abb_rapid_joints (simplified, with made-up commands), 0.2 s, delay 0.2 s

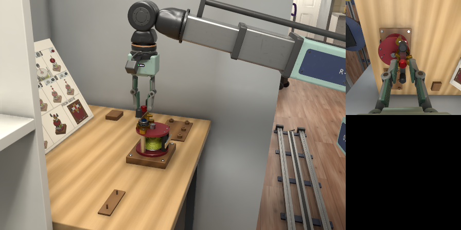R joints 1 101 108 108 0 -101 -86, 712 -15 154, 0 0 -100, 100 -9 0, 25. Torso joints 620. Base. Camera 557 847 466, 8 -93 -36, -99 -10 4
MoveAbsJ [1.3,101.3,107.8,107.8,0.1,-101.4,-86.3], v10, fine, tool0;
g_MoveTo 24.9;
Set_torso [620.1];
Set_base [0.0,0.0,0.0];

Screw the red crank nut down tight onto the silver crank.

MoveAbsJ [1.3,101.3,107.8,107.8,0.0,-101.5,-103.6], v10, fine, tool0;
g_MoveTo 8.7;
Set_base [0.0,0.1,0.0];
